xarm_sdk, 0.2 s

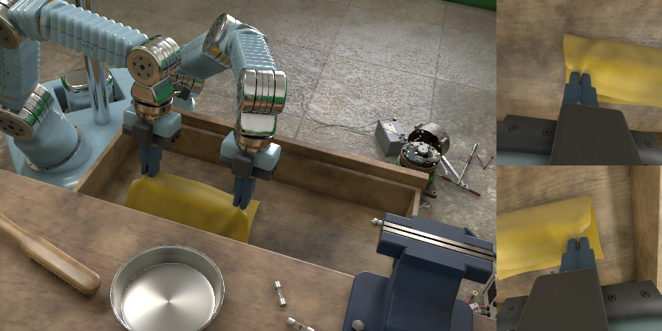R 484 -27 803, 12 -13 -98, -75 -67 -1, 4. L 627 99 803, 11 -14 -98, -75 -66 1, 4. Camera 1230 -257 1563, -62 37 -69, 45 89 7
right.set_servo_cartesian([484.2, -26.9, 802.6, -179.7, -10.2, -48.4])
right.set_gripper_position(40)
left.set_servo_cartesian([627.0, 99.0, 803.3, 179.5, -10.3, -48.4])
left.set_gripper_position(32)

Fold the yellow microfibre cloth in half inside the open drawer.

right.set_servo_cartesian([469.0, -14.3, 777.4, -179.8, -0.9, -48.4])
right.set_gripper_position(51)
left.set_servo_cartesian([615.1, 116.2, 777.9, 180.1, -1.1, -48.0])
left.set_gripper_position(0)
